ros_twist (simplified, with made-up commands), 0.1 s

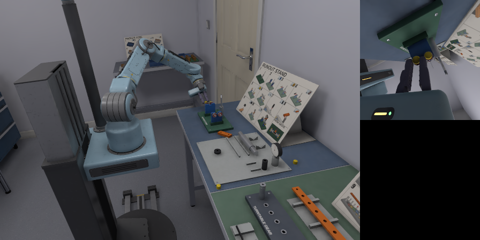R 507 296 82, 17 -70 -69, 97 -1 26, 14. Base. Camera 165 -891 611, 13 88 -46, 98 -19 -8

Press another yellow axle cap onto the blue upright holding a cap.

twist: {linear: {x: -0.005, y: -0.020, z: 0.002}, angular: {x: 0.05, y: 0.04, z: 0.00}}
gripper: {position: 0.007}
cmd_vel: {linear: {x: 0.000, y: 0.000}, angular: {z: 0.00}}
